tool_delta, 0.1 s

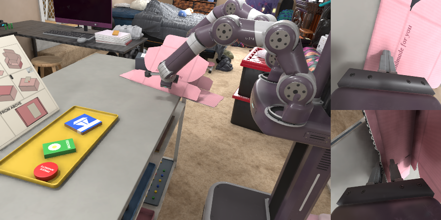R 84 438 1282, -43 80 -42, -42 -59 -68, 24. L 57 432 1096, 8 56 83, 17 -83 54, 0. Base. Camera 1283, 5 47 88, 100 -10 0

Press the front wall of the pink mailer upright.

R499501512500500499500 L500500501500500500500
